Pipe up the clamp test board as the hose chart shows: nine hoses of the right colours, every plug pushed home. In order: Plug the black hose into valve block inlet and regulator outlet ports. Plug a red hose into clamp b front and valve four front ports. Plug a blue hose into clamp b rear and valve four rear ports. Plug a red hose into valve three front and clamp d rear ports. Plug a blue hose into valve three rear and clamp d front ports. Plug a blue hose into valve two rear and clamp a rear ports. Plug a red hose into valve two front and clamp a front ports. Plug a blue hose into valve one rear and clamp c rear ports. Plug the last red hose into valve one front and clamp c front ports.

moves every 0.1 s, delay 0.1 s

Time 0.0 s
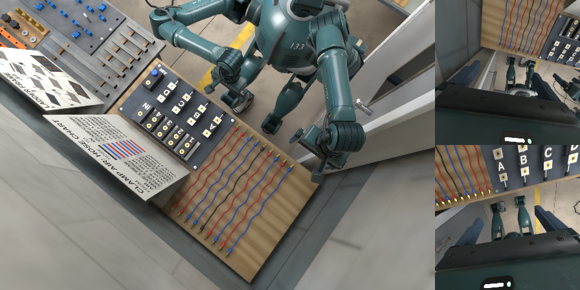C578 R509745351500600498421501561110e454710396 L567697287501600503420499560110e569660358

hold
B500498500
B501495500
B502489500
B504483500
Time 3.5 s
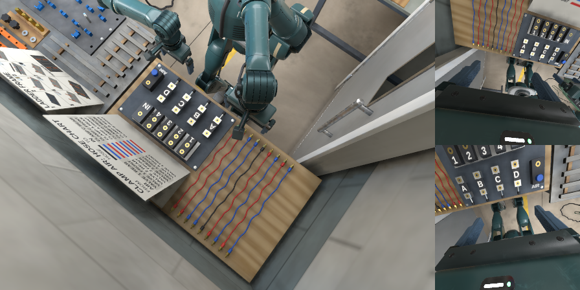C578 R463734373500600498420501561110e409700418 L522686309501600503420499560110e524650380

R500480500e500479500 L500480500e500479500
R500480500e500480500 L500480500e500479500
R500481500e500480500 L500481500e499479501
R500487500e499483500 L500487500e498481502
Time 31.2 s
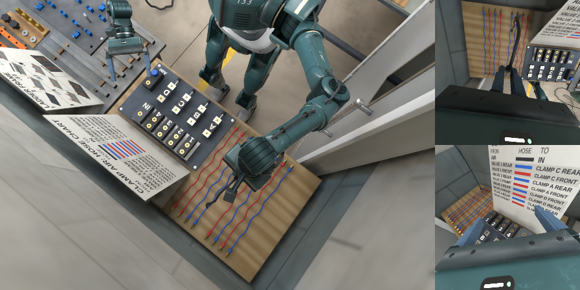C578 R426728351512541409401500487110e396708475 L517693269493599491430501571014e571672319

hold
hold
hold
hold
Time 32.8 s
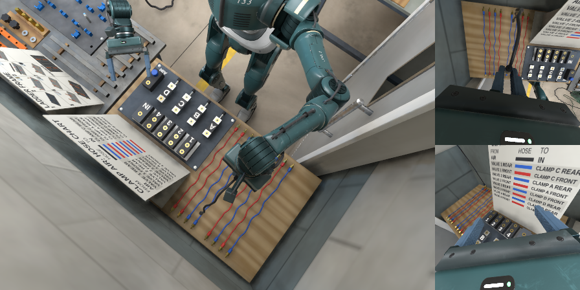C578 R425728351512541409401500487110e396708475 L517693269493599491430501571014e571672319

hold
hold
hold
hold
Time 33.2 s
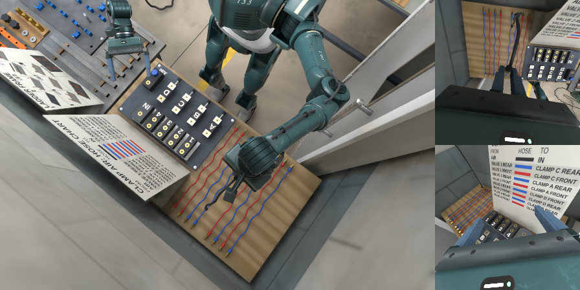C578 R426728351512541409401500487110e396708475 L517693269493599491430501571014e571672319

hold
hold
hold
hold
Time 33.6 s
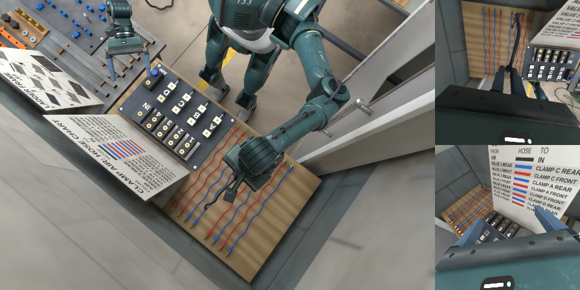C578 R426728351512541409401500487110e396708475 L517693269493599491430501571014e571672319

hold
hold
hold
hold
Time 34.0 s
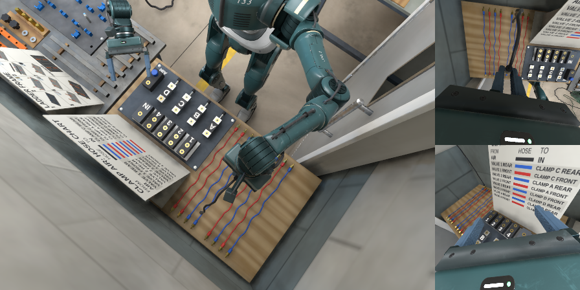C578 R426728351512541409401500487110e396708475 L517693269493599491430501571014e571672319

hold
hold
hold
hold
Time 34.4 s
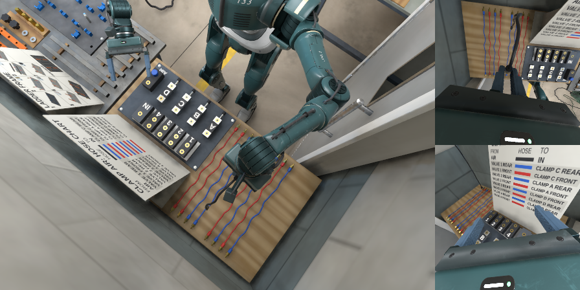C578 R426728351512541409401500487110e396708475 L517693269493599491430501571014e571672319

hold
hold
hold
hold
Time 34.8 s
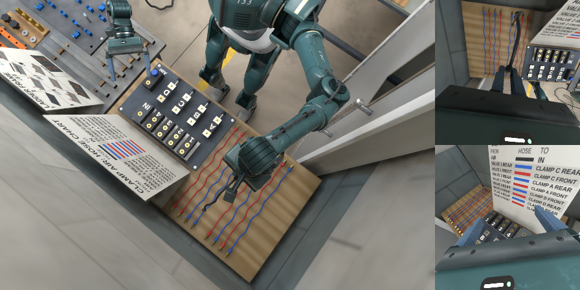C578 R426728351512541409401500487110e396708475 L517693269493599491430501571014e571672319

hold
hold
hold
hold
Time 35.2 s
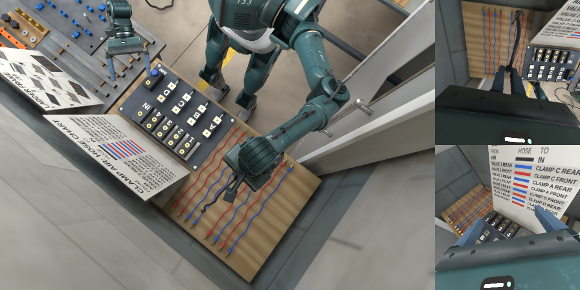C578 R426728351512541409401500487110e396708475 L517693269493599491430501571014e571672319

hold
hold
hold
hold
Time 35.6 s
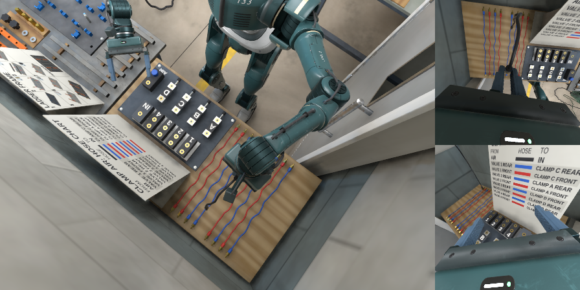C578 R426728351512541409401500487110e396708475 L517693269493599491430501571014e571672319

hold
hold
hold
hold
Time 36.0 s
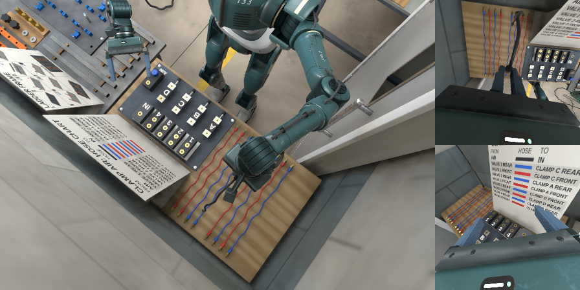C578 R426728351512541409401500487110e396708475 L517693269493599491430501571014e571672319

hold
hold
hold
hold
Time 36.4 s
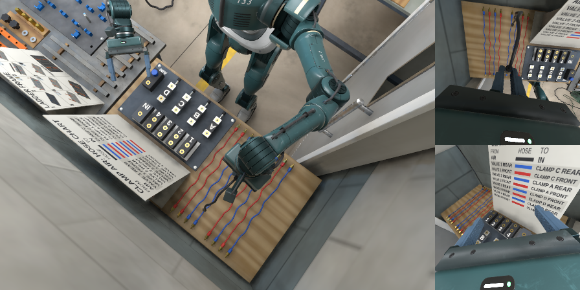C578 R426728351512541409401500487110e396708475 L517693269493599491430501571014e571672319

hold
hold
hold
hold
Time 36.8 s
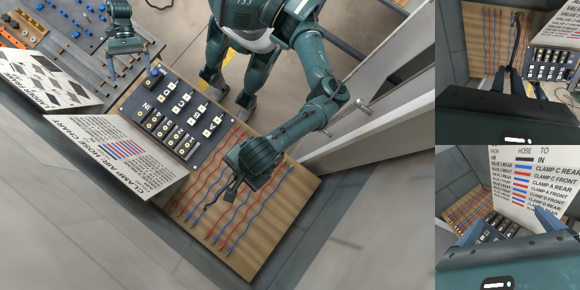C578 R426728351512541409401500487110e396708475 L517693269493599491430501571014e571672319

hold
hold
hold
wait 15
R500500500501500500500 L500500501500501500500
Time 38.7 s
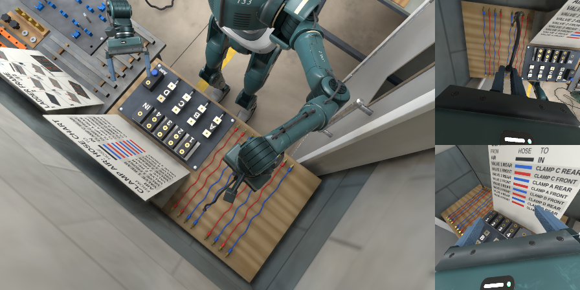C578 R426728351512541409401500487110e396708475 L517693269493599491430501571014e571672319

R500500501 L500499501
R500501502501499500500 L499499503500503501500
R499502502501498500500 L498499504499504502500
R498503503502498501500 L498499506499505502500
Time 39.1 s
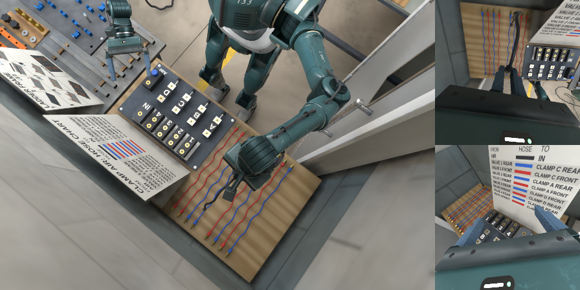C578 R425728352514542410401501485110e396708475 L517693270491599490433501574014e572673319

R497504504502497501500 L498498508499506502500
R496505505503497501500 L497498509499507503500
R495506506503496501500 L495498510498509503500
R495507506504495501500 L495498511498510503500
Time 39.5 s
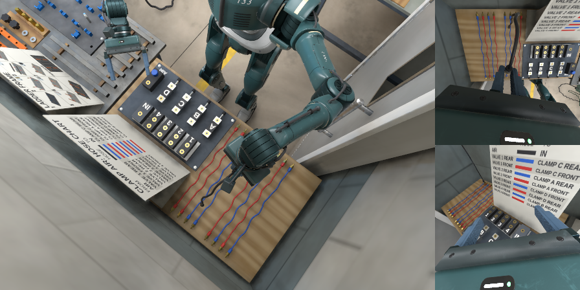C578 R424730354516545412402500482110e397707476 L515692273487599490439500579014e575673319

R495507507504495501500 L495498513498511504500
R495508507504495501500 L494498515498512504500
R495508507504495501500 L494498516499513504500
R494509508505495501500 L493498517499513505500
